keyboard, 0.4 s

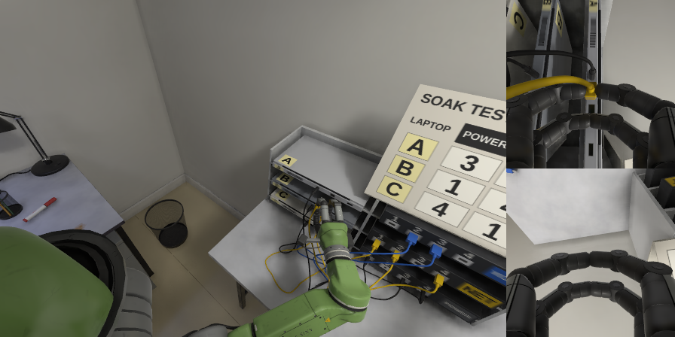R 687 400 65, 36 88 30, -64 0 77, 0, tips 18 -6 130, 18 5 131, -18 5 130, -18 -5 131. L 208 513 423, 4 0 100, 0 -100 0, 7, tips 18 11 131, 18 -12 130, -18 -6 130, -18 5 130. Base. Head 25 41. Camera 1536, 0 66 75, 100 0 0

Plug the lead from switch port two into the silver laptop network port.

L> d7 r2 w6 i1 x7
